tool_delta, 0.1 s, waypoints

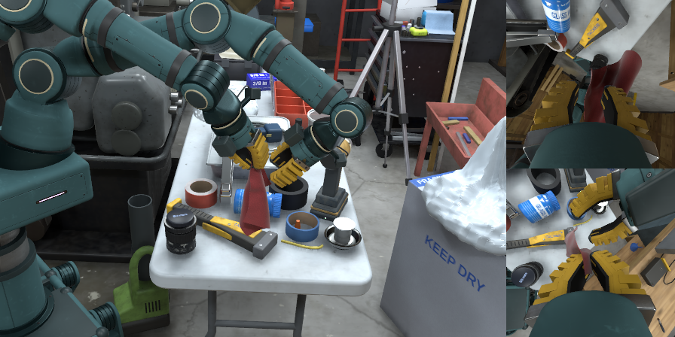R 24 498 880, 48 86 18, 80 -34 -49, 0. L 76 542 926, -66 72 19, -2 23 -97, 35. Camera 772, 2 51 86, 100 -4 0

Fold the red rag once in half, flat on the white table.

R500500501500499501501 L500500499500500500499
